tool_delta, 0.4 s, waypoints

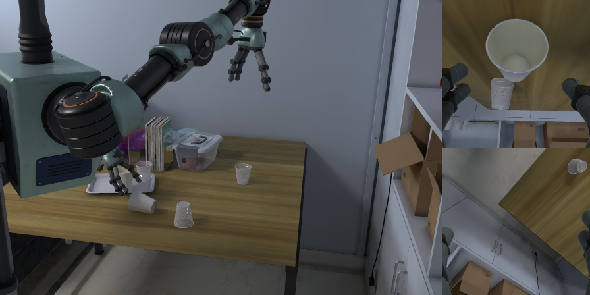R 86 286 1376, 0 100 0, -57 0 82, 126, tips 0 -75 146, 12 74 147, -12 74 147. L -318 750 1695, 58 79 -19, 31 0 95, 96, tips 0 57 146, 12 -56 147, -12 -56 147. Camera 851, 1 33 94, 100 -2 0

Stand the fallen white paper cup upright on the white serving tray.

R500500500500500500500 L505499577500500500503t500502499i500498499m500498499
